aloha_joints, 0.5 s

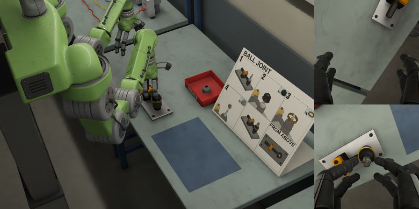R joints -51 19 40 46 131 133 -61, 410 213 114, 0 0 -100, -45 -89 0, 29, tips 18 -22 146, 18 23 146, -18 22 147, -18 -22 146. L joints 38 -3 75 41 61 -149 48, 442 480 181, 0 0 -100, -91 -42 0, 126, tips 18 74 146, 18 -74 146, -18 -74 147, -18 74 147. Torso joints 807. Base. Camera -70 -1061 1260, 27 69 -67, 90 -43 -8
[0.661, -0.060, 1.316, 0.720, 1.061, -2.595, 0.832, 1.00, 0.018, 0.074, 0.146, 0.018, -0.074, 0.146, -0.018, -0.074, 0.147, -0.018, 0.074, 0.147, -0.896, 0.338, 0.703, 0.799, 2.283, 2.320, -1.063, 0.23, 0.018, -0.022, 0.146, 0.018, 0.023, 0.146, -0.018, 0.022, 0.147, -0.018, -0.022, 0.146, 0.807, 0.000, 0.000, 0.000]

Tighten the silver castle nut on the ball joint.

[0.661, -0.060, 1.315, 0.720, 1.060, -2.595, 0.831, 1.00, 0.018, 0.074, 0.147, 0.018, -0.074, 0.147, -0.018, -0.073, 0.147, -0.018, 0.074, 0.147, -0.876, 0.237, 0.875, 0.705, 2.312, 2.281, -1.933, 0.23, 0.018, -0.023, 0.146, 0.018, 0.023, 0.146, -0.018, 0.022, 0.147, -0.018, -0.021, 0.146, 0.807, 0.000, 0.000, 0.000]
